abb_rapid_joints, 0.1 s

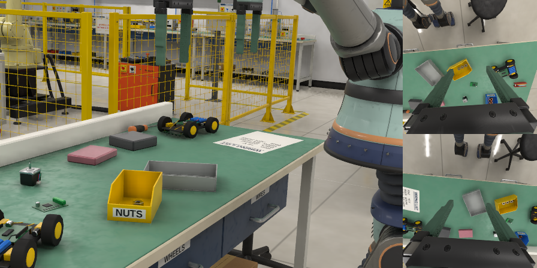R joints 112 10 -80 80 -70 106 -105, 410 -5 380, 0 0 -100, 0 100 0, 80. L joints -17 128 26 92 126 -93 17, 398 392 379, 0 0 -100, 0 100 0, 80. Torso joints 380. Camera -202 1404 487, 45 -87 -22, -88 -47 4
T_ROB_R: MoveAbsJ [112.2,9.6,-80.3,79.5,-70.1,106.4,-105.3], vmax, fine, tool0;
T_ROB_R: g_MoveTo 80.0;
T_ROB_L: MoveAbsJ [-16.9,127.9,25.8,91.6,126.1,-92.9,16.9], vmax, fine, tool0;
T_ROB_L: g_MoveTo 80.0;
Set_torso [380.0];

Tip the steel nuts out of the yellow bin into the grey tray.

! wait
